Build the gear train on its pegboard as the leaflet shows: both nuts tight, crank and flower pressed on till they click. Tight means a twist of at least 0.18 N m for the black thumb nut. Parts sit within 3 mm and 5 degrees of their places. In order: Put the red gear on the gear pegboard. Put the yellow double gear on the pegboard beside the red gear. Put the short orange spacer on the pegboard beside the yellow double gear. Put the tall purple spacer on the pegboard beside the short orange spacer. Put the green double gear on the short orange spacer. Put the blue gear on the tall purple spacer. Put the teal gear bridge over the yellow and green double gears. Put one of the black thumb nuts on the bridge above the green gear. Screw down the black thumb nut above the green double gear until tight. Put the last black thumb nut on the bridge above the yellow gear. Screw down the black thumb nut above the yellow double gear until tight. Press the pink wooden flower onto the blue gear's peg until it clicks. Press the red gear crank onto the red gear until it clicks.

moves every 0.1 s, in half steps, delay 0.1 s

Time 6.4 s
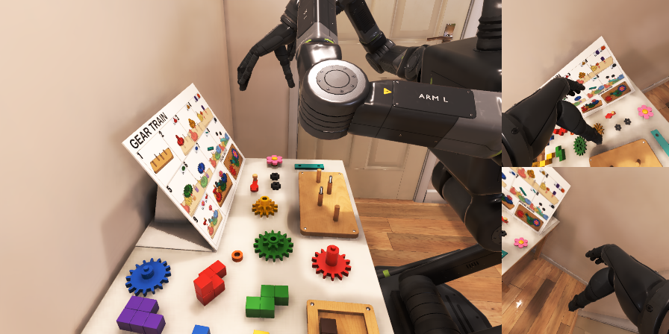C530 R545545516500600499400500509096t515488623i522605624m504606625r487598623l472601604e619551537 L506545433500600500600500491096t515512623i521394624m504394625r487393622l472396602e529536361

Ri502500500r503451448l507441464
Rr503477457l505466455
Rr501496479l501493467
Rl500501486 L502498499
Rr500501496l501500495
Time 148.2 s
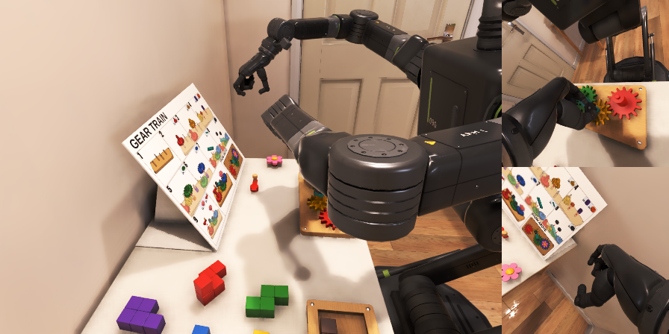C530 R496572496500600499403499476029t516517607i516577608m506544574r490540566l479539560e593525531 L538600402500600501414501449009t524469624i515435625m507455563r490457556l478458551e532545317

Lt499501500i500498500
Lt497508500i500494500m500501502r500501502l500501501
Lt493510500i500492500m500501506r500500504l501502503
Lt493508500i500495500m500502507r500501503l501502506
L498496501500498500500m500501507r500502506l500501504
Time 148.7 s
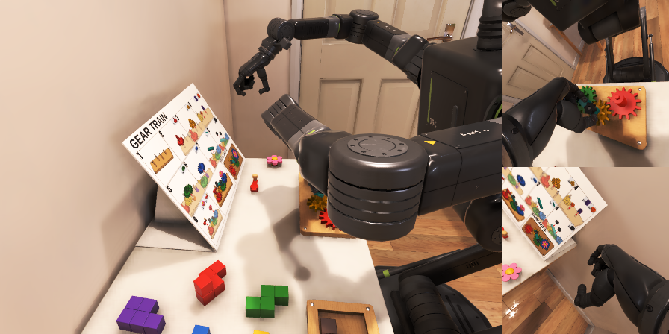C530 R496572495500600499403499476029t516517607i516577608m506544574r490540566l479539560e593525530 L538600402500600501414501449021t520478624i515427625m507456566r490458559l478459553e532545317

L494488515500494500500t497500500i500502500m500500506r500501504
L488480530500488500500t498501500i500501500r500499504l500500502
L485484543500476500500i500499500r500500502e493486523
L482494548501466502500t499502500i500498500r500500502e494488521
L481500549501462502500l501500501e494492521
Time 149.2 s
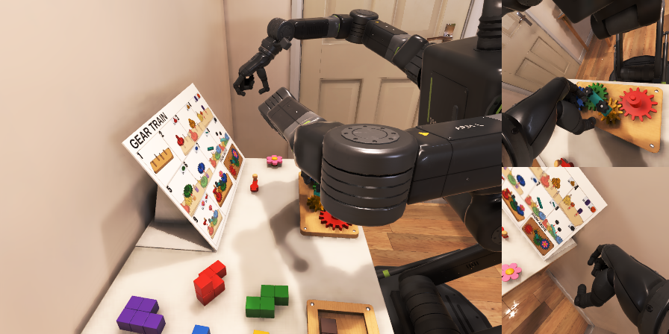C530 R496572495500600499403499476029t516517607i516577608m506544574r490540566l479539560e593525530 L535597409501600500421501438024t515480624i515426625m507457574r490459564l478460557e530543321

L481502546500460500500t500502500i500498500r500501501l501500501e495494519
L482500548500460500500r500501501e494490525
L481502549501462502500t500503500i500497500l500501501e494488525
L482506548501462502500t500502500i500498500e494488528
L482504548501462502500t500503500i500497500e495486529
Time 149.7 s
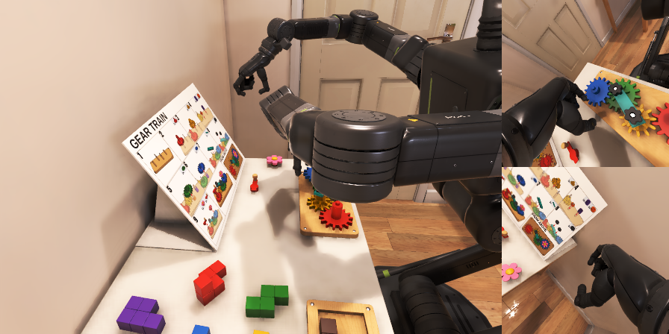C530 R496572495500600499403499476029t516517607i516577608m506544574r490540566l479539560e593525530 L529598423500600500448500415028t515483624i515423625m507457574r490460566l479461559e529541327

L481504546501462502500e497482531
L479502548501462502500t500503500i500498500e498478535
L482504548500462500500t500502500e499474540
L484506547500462500500t500502500i500498500e500472544
L482504548501462502500e501470548
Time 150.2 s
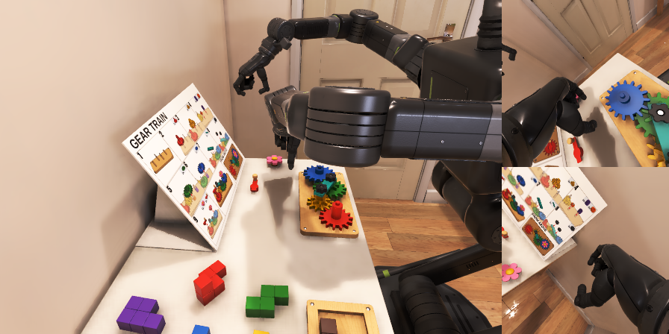C530 R496572495500600499403499476029t516517607i516577608m506544574r490540566l479539560e593525530 L524600436501600500481500402033t515486624i515421625m507457574r490460566l478461559e528535336

L482500548501462502500t500502500i500497500e504462553
L481500546501460502500i500498500e508458558
L482502545501460502500e513456564
L485504545500462500500e513470561
L484504547500462500500e509494559
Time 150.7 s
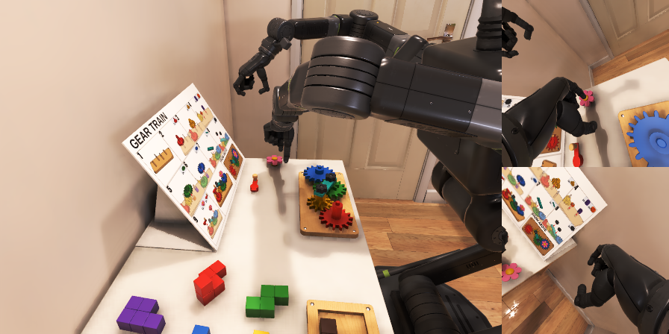C530 R496572495500600499403499476029t516517607i516577608m506544574r490540566l479539560e593525530 L518602449500600500517500401036t515488624i515418625m507457574r490460566l478461559e530525351

L484508547500462500500e506514555
L484510544501464502500e502530547
L486516534501470502500e499540534
L491520520501480502500e498540522
L498512510500490500500e498526514
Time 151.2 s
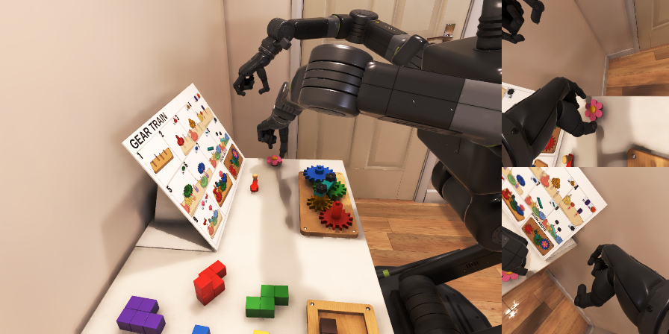C530 R496572496500600499403499476029t516517607i516577608m506544574r490540566l479539560e593525530 L513605460500600500546500411036t515488624i515418625m507457574r490460566l478461559e531529363

hold
L502498499
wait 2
L503500497
L500510497e497522500
L497522497e493542495
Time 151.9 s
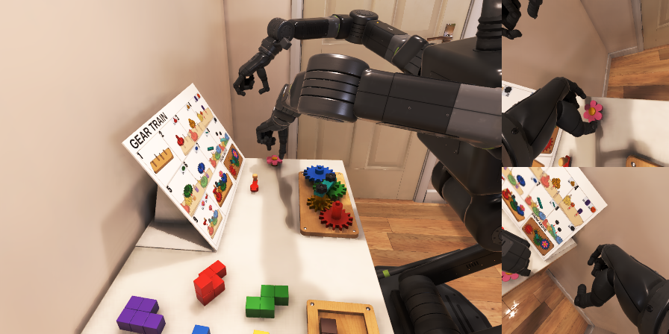C530 R496572495500600499403499476029t516517607i516577608m506544574r490540566l479539560e593525530 L513607461500600500548499412036t515488624i515418625m507457574r490460566l478461559e531532365

L499526496e495544497
L500524497t500497500i500503500e497534500
L502512499t500494500i500505500e499526498
L502508499i500505500e499524498
Lt500496500i500505500e500512500
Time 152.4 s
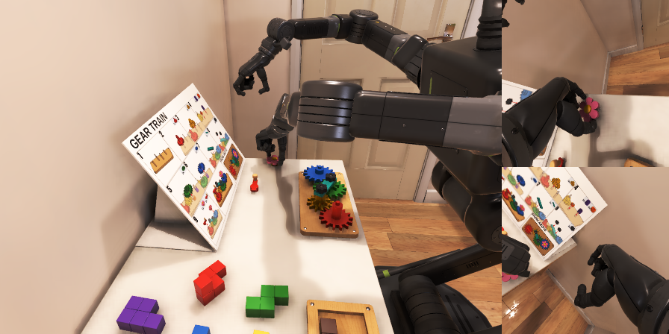C530 R496572495500600499403499476029t516517607i516577608m506544574r490540566l479539560e593525530 L512613461501600500548499412033t515486624i515420625m507457574r490460566l478461559e529541364

Lt500497500i500505500
Lt500497500i500505500
Lt501500500i500501500
Lt501489498i501510498m500500499r500500499l501500499
Lt502478495i503521495m500500497r500500497l501500497
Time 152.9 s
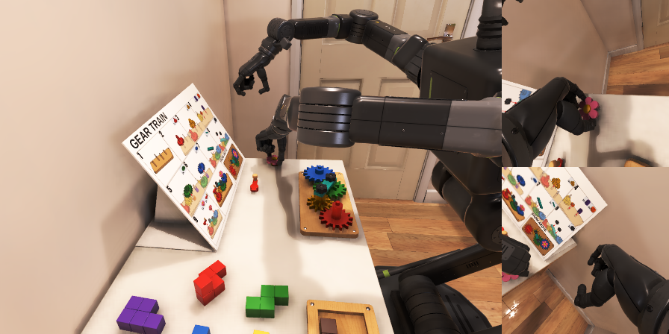C530 R496572495500600499403499476029t516517607i516577608m506544574r490540566l479539560e593525530 L512613461500600500548500412027t515483624i515425625m507457574r490460566l478461559e529543363

L503492497t502471492i504527492
L505468496t502473493m500500497r500500497e498506491
L506442495t502473493i503527492m500500497r500500497l501499498e496510483
L516432482500490500500m500500497l501499498e494498474
L531434465500478500500m500500497r500500497l500499498e495476471
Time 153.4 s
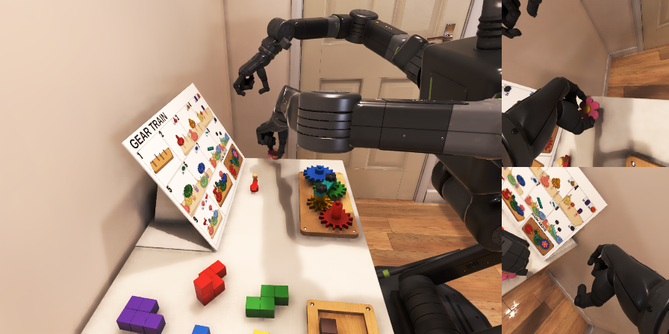C530 R496572495500600499403499476029t516517607i516577608m506544574r490540566l479539560e593525530 L513605460500600500549500413019t515477624i516430625m507457569r490460562l479461555e529543361

L542448453500470500500
L550464444500466500500m500500497r500499497l500500498
L555478440500462500500
L555484438500462500500m500500497r500499498l500499498
L557486436499462498500
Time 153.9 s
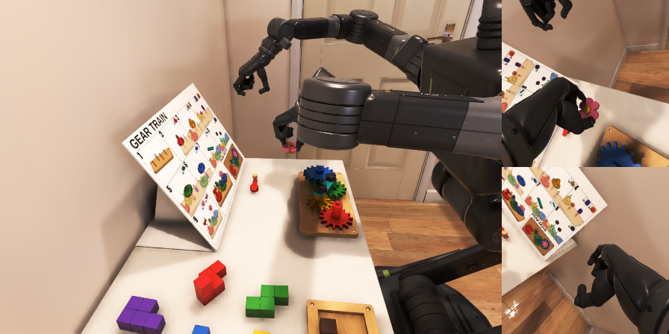C530 R496572495500600499403499476029t516517607i516577608m506544574r490540566l479539560e593525530 L525595447500600501573501431020t515478624i515430625m507457565r490460558l479460553e528537352

L555488438497462500500m500499498r500499499
L555492438497462500500e503480500
L551496439499464498500e503482500
L539504450499472498500m500499500r499499499l500499499
L528514465497482500500
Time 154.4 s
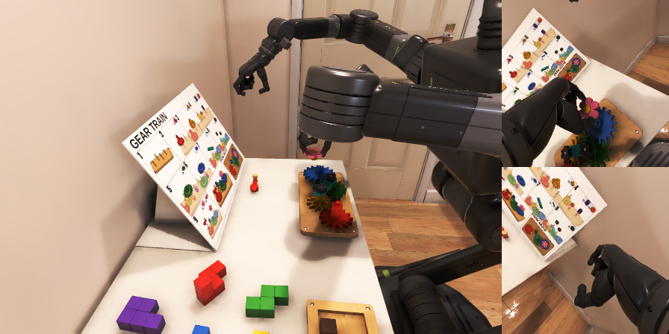C530 R496572495500600499403499476029t516517607i516577608m506544574r490540566l479539560e593525530 L539593430500600501591500459022t515479624i515429625m507456563r490459557l478459552e528532349

L518512481497490500500
hold
hold
hold
L502500499502500499500
L502502499503500497500
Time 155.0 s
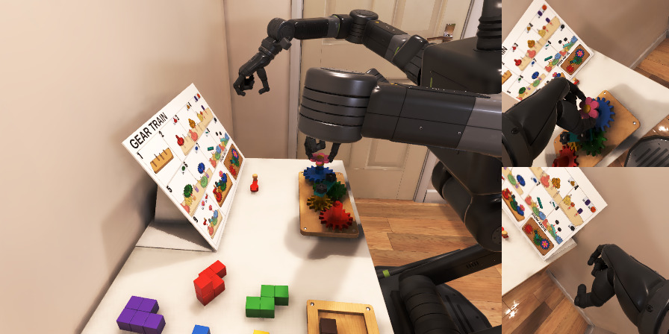C530 R496572495500600499403499476029t516517607i516577608m506544574r490540566l479539560e593525530 L541595427500600500594500465023t515480624i515428625m507455563r490458556l478458551e528533350

L502506496
L502506496
L503506497
L502506499
L502504499
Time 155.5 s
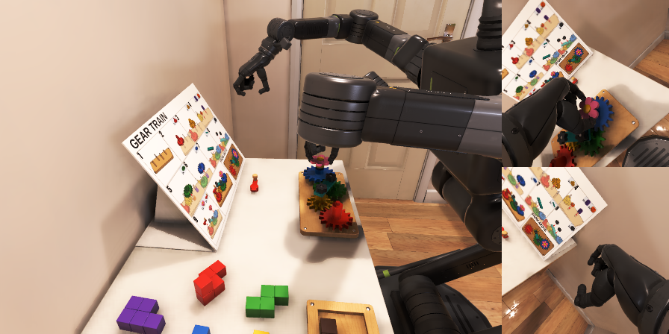C530 R496572495500600499403499476029t516517607i516577608m506544574r490540566l479539560e593525530 L542597427501600501594499465023t515480624i515428625m507455563r490458556l478458551e528535349

hold
hold
hold
L503502497
L503506497
L503506497
